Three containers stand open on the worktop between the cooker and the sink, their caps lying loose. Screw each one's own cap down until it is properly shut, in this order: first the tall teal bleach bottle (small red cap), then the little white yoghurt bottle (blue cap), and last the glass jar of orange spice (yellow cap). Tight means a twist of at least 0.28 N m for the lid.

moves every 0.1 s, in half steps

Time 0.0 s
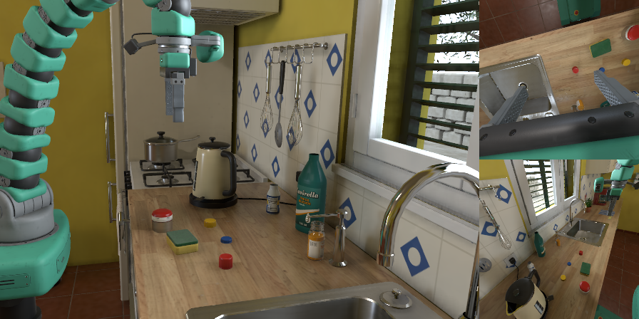C512 R468526469500600501471500596110e412464490

R500498500
R498494499
R498482499e500484500
R498466499e500466500
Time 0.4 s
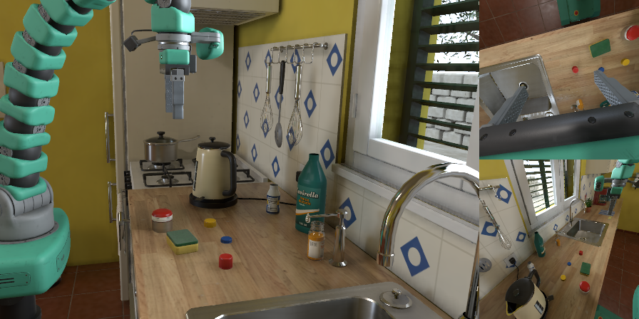C512 R468523469500600501471500596110e412462490

R500452500e500456500
R500444500e500456500
R500450500e500458500
R500456500e500458500
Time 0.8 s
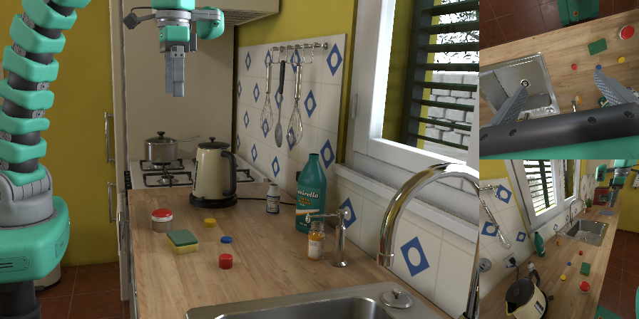C512 R468513469500600501471500596110e412453490

R498456499e500458500
R498456499e500458500
R500458500e500458500
R500460500e499458502
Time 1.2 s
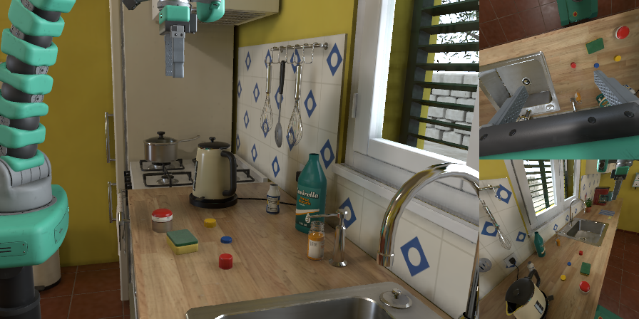C512 R468503469500600501471500596110e412443490

R498470499e497464501
Re498480499
R499496502
hold
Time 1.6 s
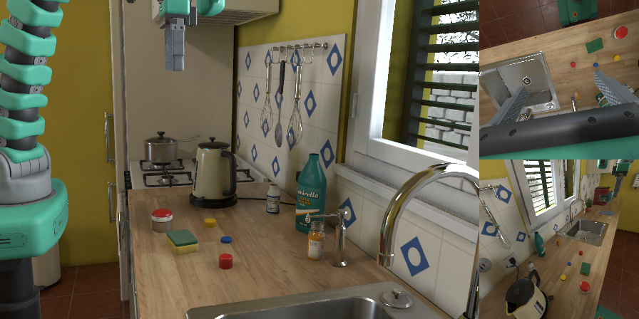C512 R468501469500600501471500596110e412438490

hold
hold
R511482512
R524468529
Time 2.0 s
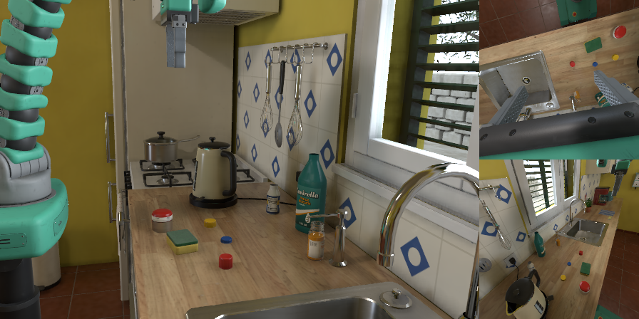C512 R470499470500600501471500596110e413438490

R548482554501500496500
R565504576501502491500
R571516584502502487500
R574524584503500485500
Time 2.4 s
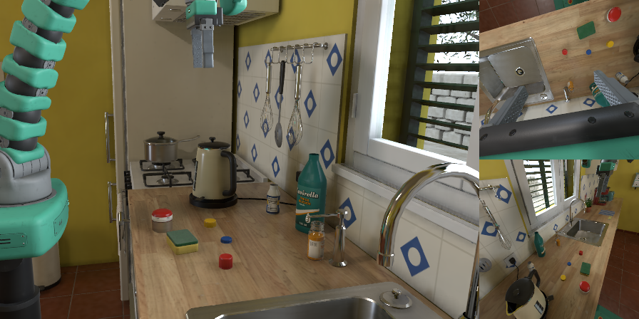C512 R483500486506600501472501596110e420440497

R571530584504500483500
R572534586505502482469
R569536583506502480500
R570538582506502477500
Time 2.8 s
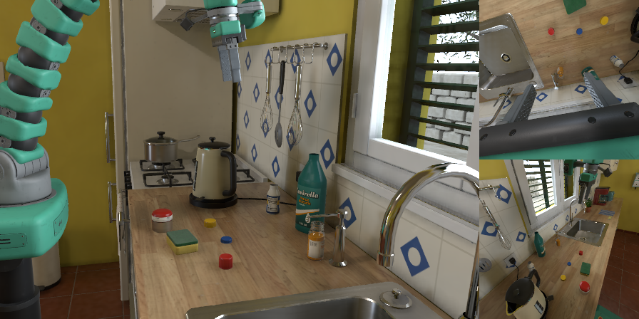C512 R499508504518598504473501596079e426444506

R570538582506502477500
R572538583506502477500
R570540579506502477500
R569540581507502476500
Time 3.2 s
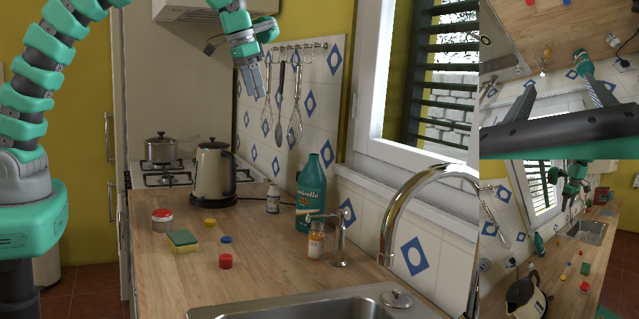C512 R515518521532594507475501597079e432450515

R569538581507502476500
R570538582506500477500
R570540579506500480500
R569544573506502480500
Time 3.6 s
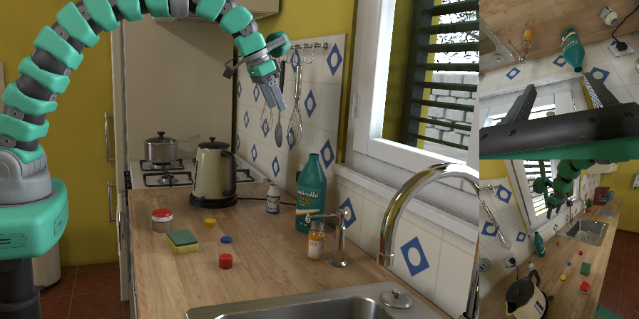C512 R530527538545589511476501597079e439457524

R570546574506502480500
R569544573505500482500
R567546565505500486500
R564546558503500488500
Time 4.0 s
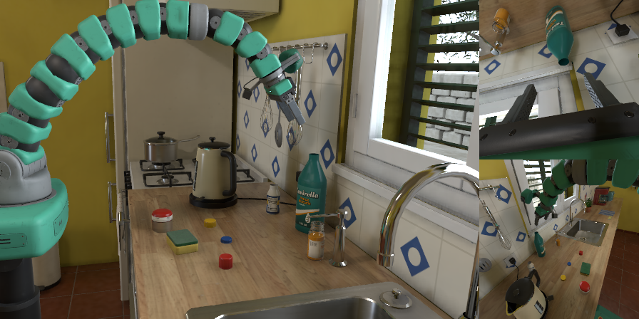C512 R545538553553584512477500597079e450469533

R552544545504500491500
R535538526
R518516512
hold
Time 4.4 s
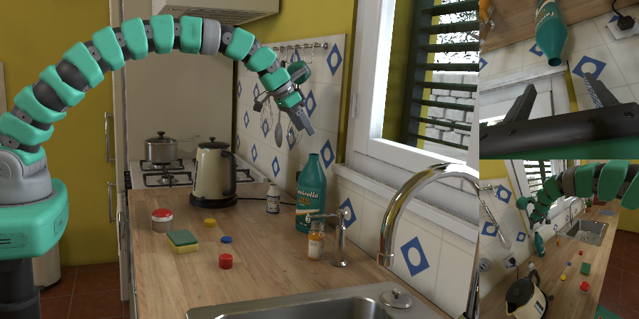C512 R552545558555582513477500597079e457478536

hold
hold
R500498500
hold
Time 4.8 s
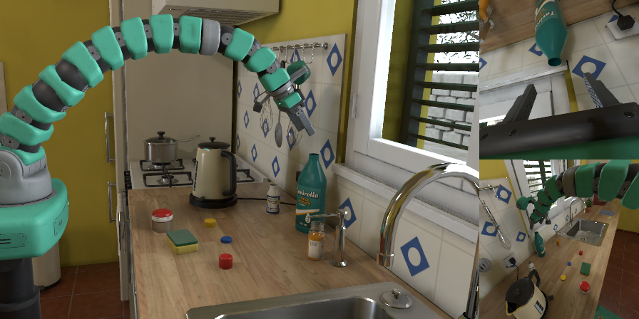C512 R552545558556582513477500597079e457478536

R500494500
hold
R498496499
hold
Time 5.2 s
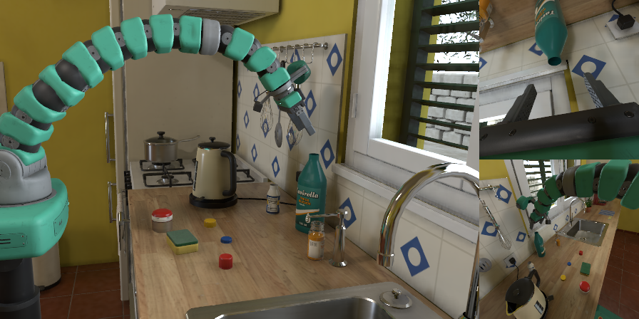C512 R552544558556582514477500597079e457478536

hold
hold
R508520498
R516546498
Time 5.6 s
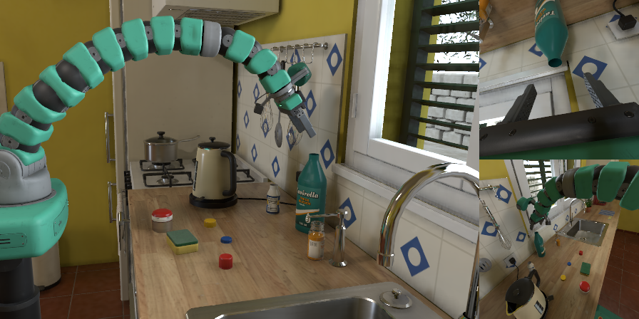C512 R553548558556582514477500597079e458479536

R523558499
R522552500
R522550503
R524548504
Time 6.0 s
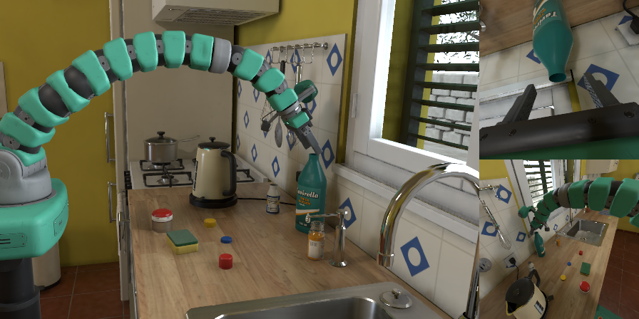C512 R559560559555582513477500597079e464488536

R518534502
R509516501
hold
R500498500
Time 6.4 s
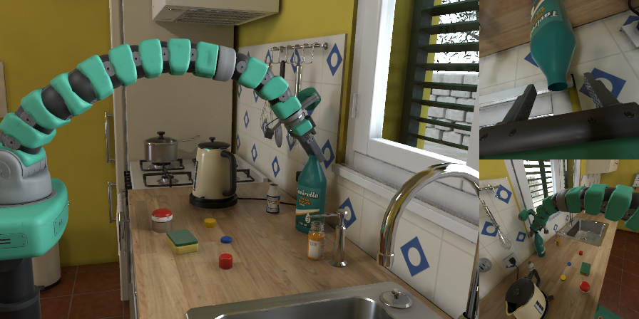C512 R561564559556582513477500597079e467493536

R500496500498500499460
R500498500498500499460
R498498499500500500460
R498496499500500500460
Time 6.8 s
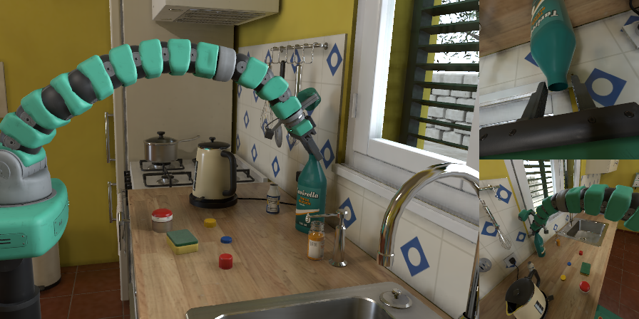C512 R561564559556582513477500597039e467493536

R498496499500500500460
hold
R498496499
hold
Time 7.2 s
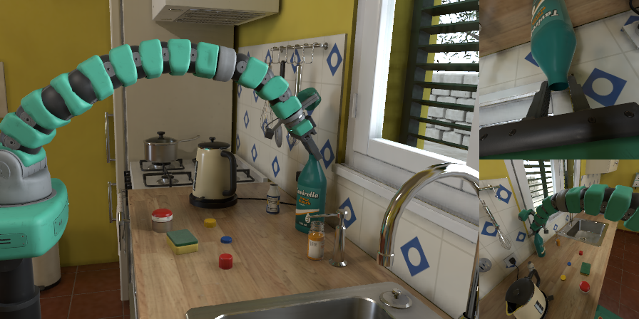C512 R561564559556582513477500597030e467493536

R497494501
R498484499
R498472499
R495458497
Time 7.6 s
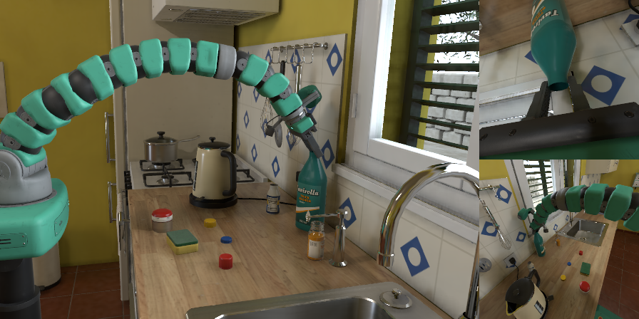C512 R561561559555582513477500597030e467492536

R486450493
R469448481501502498500
R454450468501504498500
R439462461499506502500
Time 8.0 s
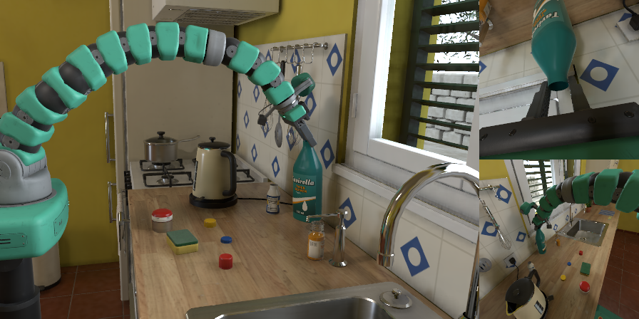C512 R554553554557581513479500598030e461483535

R439478458
R436492456499504502500
R433498452499506502500
R434504458501506503500
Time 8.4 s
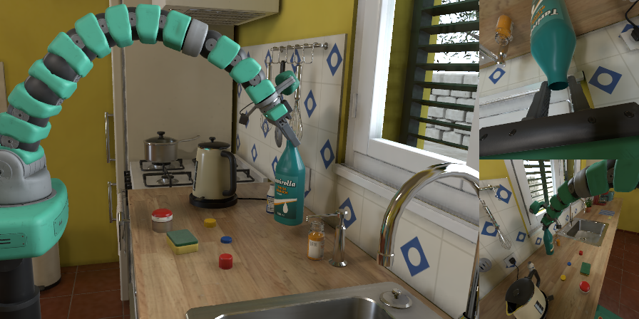C512 R541552545558581510482500598030e449473532

R439512458501506503500
R449524465
R459534475498504503500
R479530485
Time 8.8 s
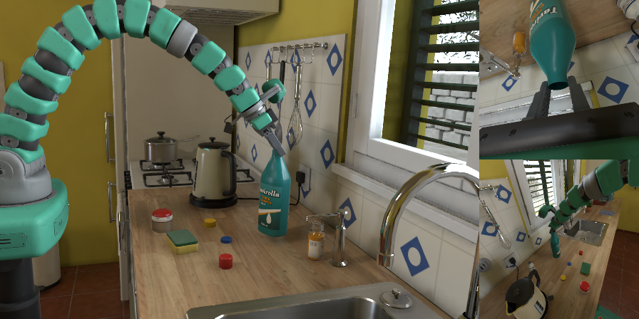C512 R531559538557582508485501599030e443471529

R487528494
R495518497
R496508499
R497502501
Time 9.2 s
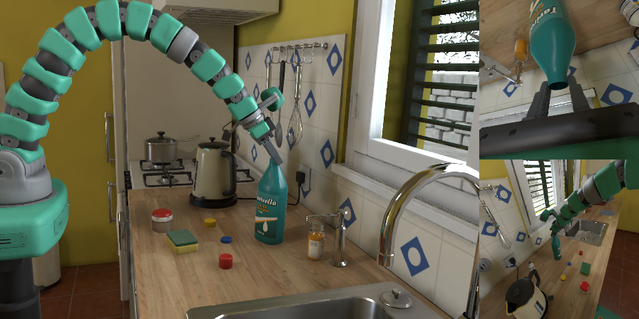C512 R531564538556582508485500599030e444473528

R500502500
hold
R497504498501500503540
R498504499501500503540
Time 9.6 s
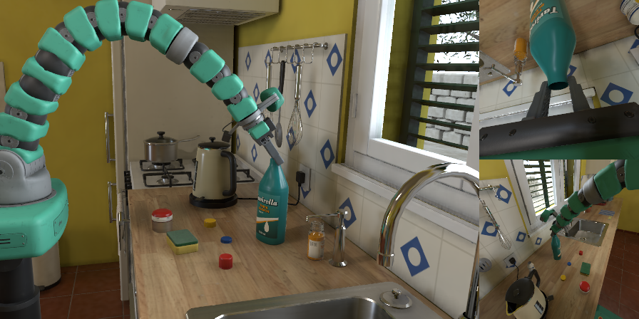C512 R531564538557581508485500599035e444474528

R497504501501500503540
R499500502499500502529
hold
hold
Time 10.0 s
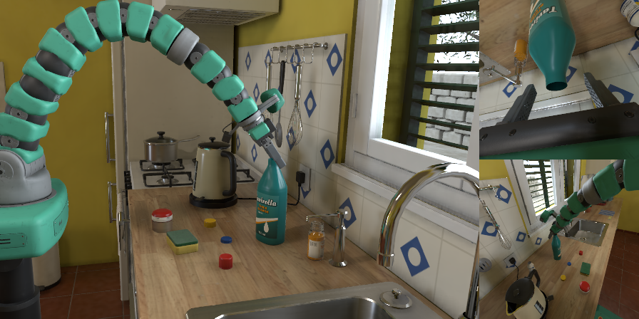C512 R531565538557582508485501599079e444474529

hold
hold
R488478497
R476458496
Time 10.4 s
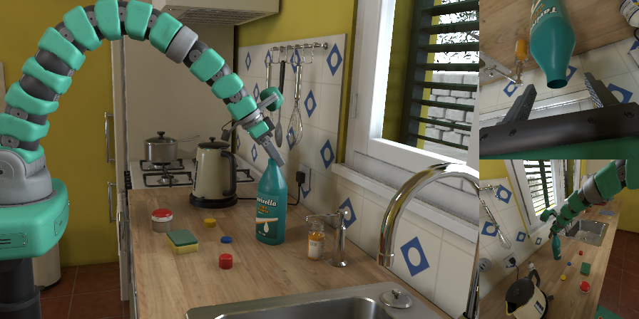C512 R529562537557582508485500599079e443473528

R467454495e463468501
R461468493e460472499
R440480486e451472491
R416490477e437470482
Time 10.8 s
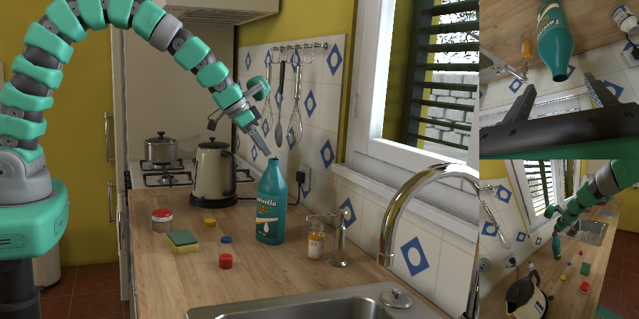C512 R519555535558581508485500599079e434466527

R412514466e445482470
R418542456499498504481e462498460
R433562449493492510500e490514454
R446572444487484515500e512522455
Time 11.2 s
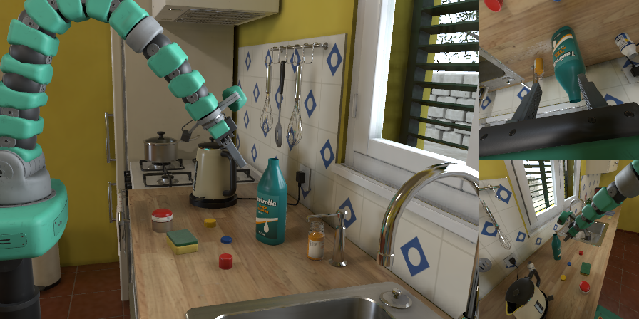C512 R503565526555583508481503598060e425465518

R456580436480474525500e535528456
R466582433475464534500
R477582434472454537500
R481582432475450541500
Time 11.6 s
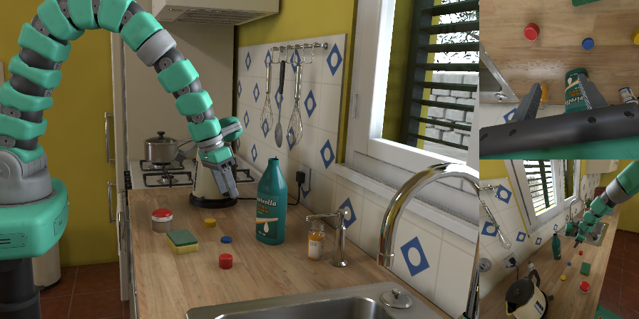C512 R496584511530595505451511586060e435472508

R488580432480452540500
R496578435485454536500
R501574442489460531500
R501570452493470524500
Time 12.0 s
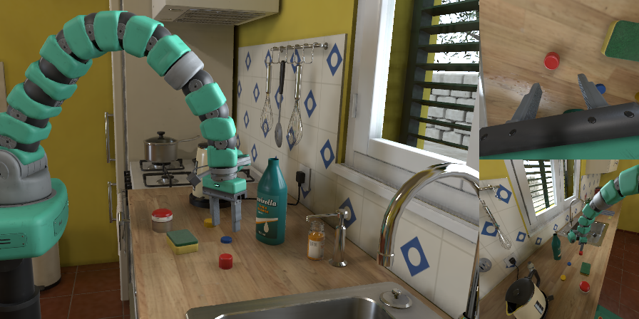C512 R496601498504600501424502565060e452486499

R504558469497482512500
R502546482498494503500
R502520494
R501506498
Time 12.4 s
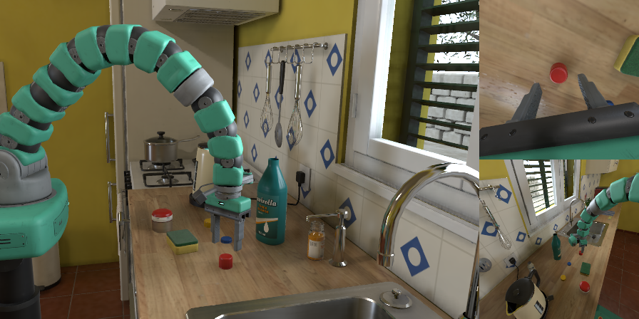C512 R496609494500600500420500561060e459494496

hold
R499498502500500500500
R500500500
R498514499
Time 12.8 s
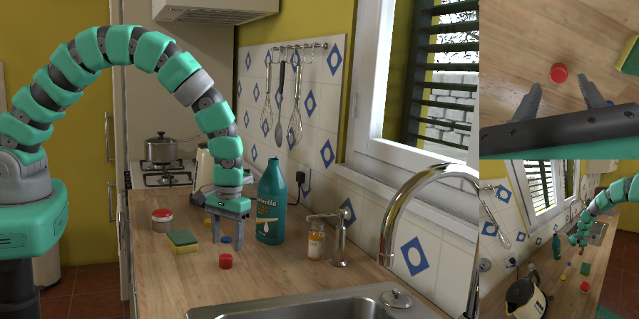C512 R496610494500600500420500561060e459495496

R495530497
R497540498
R498540499
R500530500
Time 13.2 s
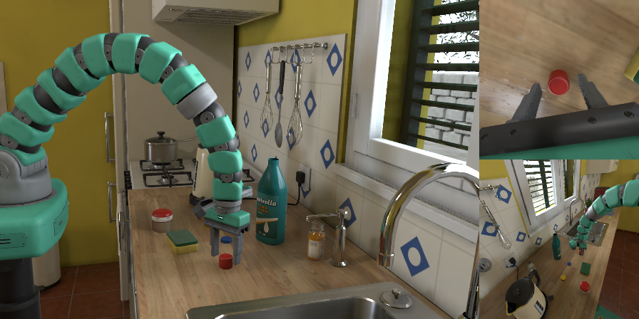C512 R496619494499600500420500561060e462501496

R500520500
R500512500
R500506500501500498460
R497500501500500500460
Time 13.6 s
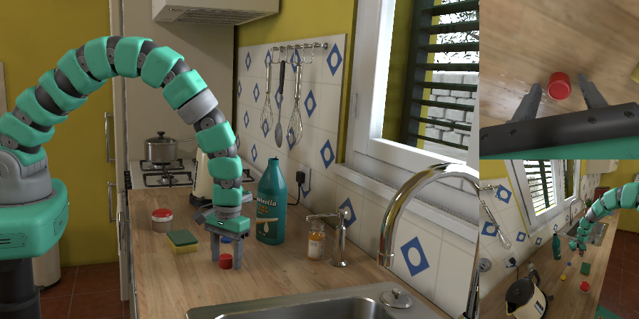C512 R496622494500600500421500561060e463504495

R497498501500500500460
R497498501500500500460
R498498499500500500490
R498498499500500500490
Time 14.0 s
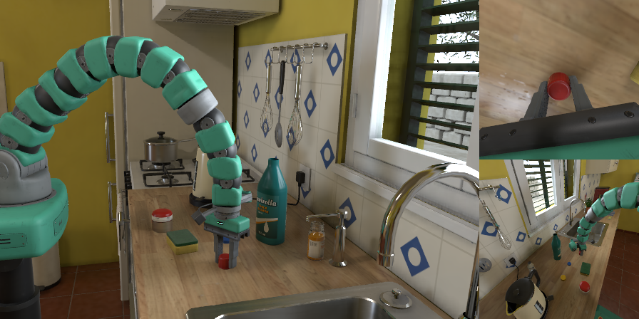C512 R496622494500600500421500561034e463504495

R500494500500500500490
R501474503500498500500
R504448508500494500500
R510422517500482500500
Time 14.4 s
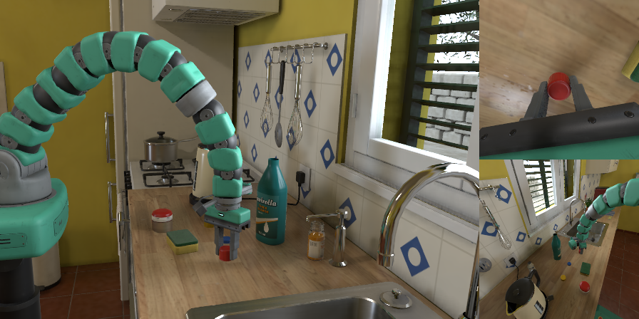C512 R496614495500600500418500558034e461500496

R519406525500468500500
R522400532499456502500
R522402535499450502500
R522402539501444503500
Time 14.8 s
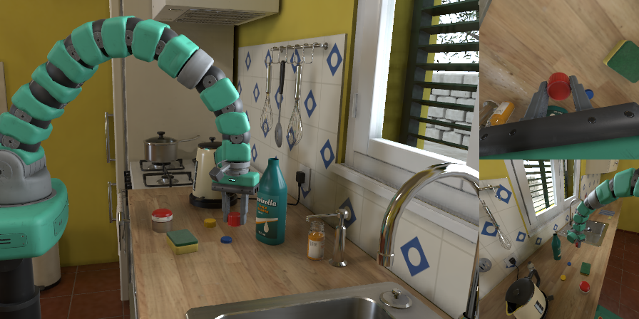C512 R501593502500600500404501527034e456487501

R525402539501438503500
R528406541500436500500
R528406544500434500500
R528408544499436502500
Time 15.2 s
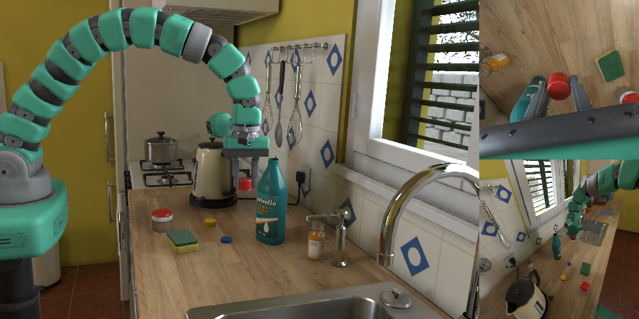C512 R507573511500600501402500479034e454477506

R532410546497438501500
R534414550497440501500
R536416554500444500500
R541432557500452500500
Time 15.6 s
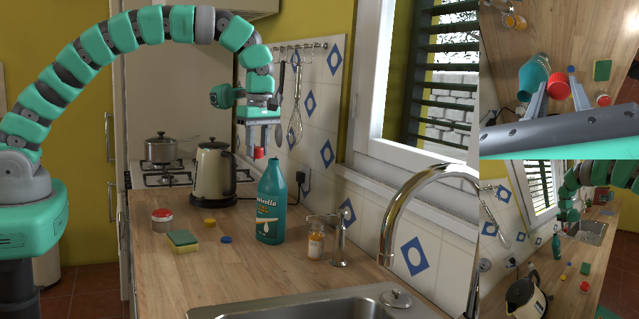C512 R515554522500600501420500440034e456473516

R540448561498460499500
R539476560498472499500
R535498555498482499500
R528506541501490498500
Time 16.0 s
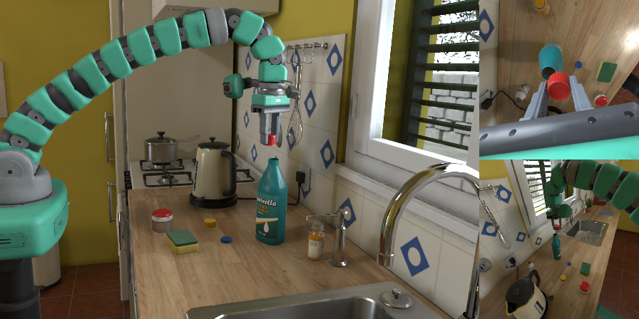C512 R523550534499600499433499426034e463478528

R518506527
R508500513
hold
hold
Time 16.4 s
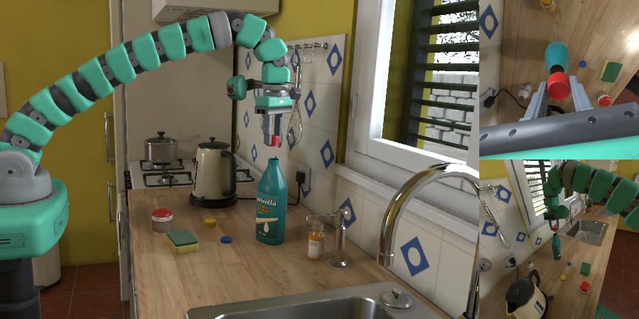C512 R525551537500600500434500425034e465481531

hold
hold
R500502500
R503506499
R503508499
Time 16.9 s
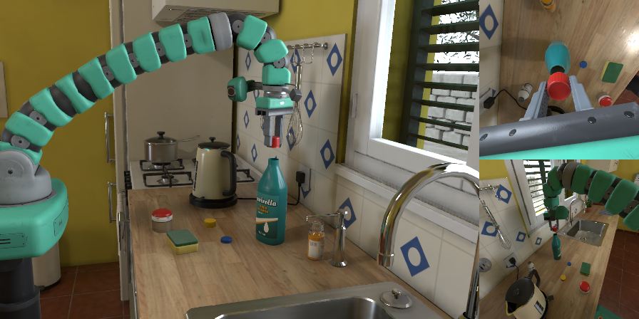C512 R526552537500600500434500425034e465482531

R501508498
R501508498
R501508498
R500508500
